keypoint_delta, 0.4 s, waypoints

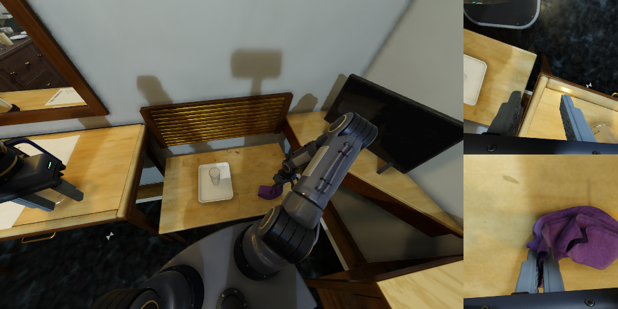R 286 831 415, 1 100 0, -96 1 -29, 5. L -382 339 133, 0 100 0, -91 -1 -42, 46. Base. Head -25 52. Camera 1362, 0 79 61, 100 0 0

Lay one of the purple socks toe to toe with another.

R444489489494500495502499505 L500500500 B500500500
